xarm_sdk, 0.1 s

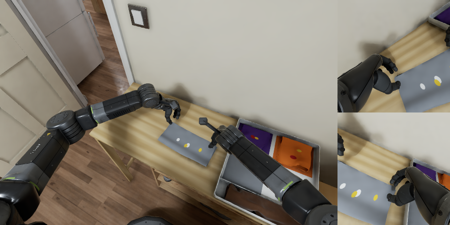R 570 -89 890, -15 26 -95, 98 -10 -18, 30, tips 15 24 125, 24 69 125, 7 69 125, -10 40 66, -21 39 60. L 598 116 895, -18 -20 -96, -98 11 16, 29, tips 15 -24 124, 24 -68 126, 6 -69 125, -10 -40 66, -21 -39 60. Base. Camera 182 -123 1613, 50 31 -81, 47 -88 -5
right.set_servo_cartesian([569.6, -89.0, 890.1, -169.3, -13.9, 81.8])
right.set_gripper_position(264)
right.move_thumb(14.8, 24.2, 124.7)
right.move_index(24.1, 69.1, 125.1)
right.move_middle(6.6, 69.1, 125.3)
right.move_ring(-10.2, 39.9, 66.3)
right.move_little(-21.5, 39.0, 59.8)
left.set_servo_cartesian([597.5, 116.0, 894.9, 170.4, -12.2, -94.3])
left.set_gripper_position(261)
left.move_thumb(15.2, -24.5, 124.0)
left.move_index(23.9, -68.4, 125.7)
left.move_middle(6.0, -69.4, 125.3)
left.move_ring(-9.7, -40.1, 65.7)
left.move_little(-21.4, -39.1, 59.7)
base.move(0.0, 0.0, 0.0)

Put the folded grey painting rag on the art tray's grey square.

right.set_servo_cartesian([574.2, -91.2, 907.7, -171.8, -12.0, 85.4])
right.move_thumb(14.7, 23.7, 124.3)
right.move_ring(-10.3, 40.7, 66.2)
right.move_little(-21.2, 39.1, 59.9)
left.set_servo_cartesian([601.5, 129.2, 915.7, 173.6, -13.1, -94.5])
left.set_gripper_position(259)
left.move_thumb(15.2, -24.6, 124.0)
left.move_index(24.3, -69.0, 125.8)
left.move_ring(-9.7, -39.9, 65.2)
left.move_little(-21.0, -38.9, 59.0)
